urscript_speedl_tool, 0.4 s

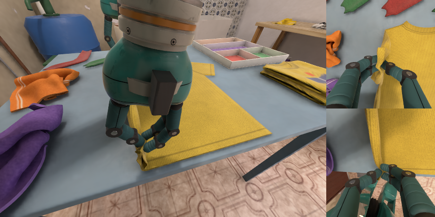R -34 169 105, -19 98 -5, 94 20 26, 0, tips 0 -5 143, 12 7 145, -12 7 145. L -140 123 423, -20 97 10, 92 16 35, 0, tips 0 7 143, 12 -8 146, -12 -8 146. Base. Head 14 43. Camera 227, 0 68 73, 100 0 0

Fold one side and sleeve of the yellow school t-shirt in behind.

speedl(in_tool([-0.002, 0.030, -0.010, 0.10, 0.00, 0.00]), a=5) # right
rq_move(255) # right
set_thumb([0.000, 0.000, 0.000]) # right
set_index([0.000, 0.000, 0.000]) # right
set_middle([0.000, 0.000, 0.000]) # right
speedl(in_tool([-0.001, 0.076, -0.015, 0.04, 0.10, 0.21]), a=5) # left
rq_move(254) # left
set_thumb([0.000, 0.000, 0.000]) # left
set_index([0.000, 0.000, 0.000]) # left
set_middle([0.000, 0.000, 0.000]) # left
set_base([0.000, 0.000, 0.000])
set_head([0.00, 0.00])
